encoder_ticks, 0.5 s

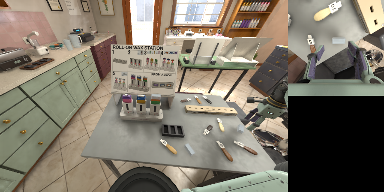R joints 89 100 -87 54 -83 98 -84, 542 -582 87, 0 1 -100, 76 -65 -1, 69. Torso joints 618. Base. Camera 241 0 537, 76 0 -65, 0 -100 0
3060,3184,1054,2660,1103,3166,1097,69,618,0,0,2048

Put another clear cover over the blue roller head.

3058,3178,1050,2658,1096,3155,1094,69,618,0,0,2048
